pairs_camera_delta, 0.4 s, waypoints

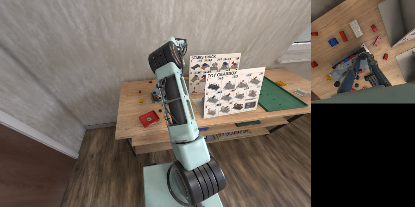R 142 -161 822, 0 66 75, 100 4 -3, 23. Base. Head -8 48. Camera 604, 0 -67 -74

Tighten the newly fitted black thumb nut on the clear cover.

position x=+0 y=+0 z=+1 grip=+10 | base forward=+0 left=+0 turn_left=+0.0 | head pan=+0.2 tilt=-0.1
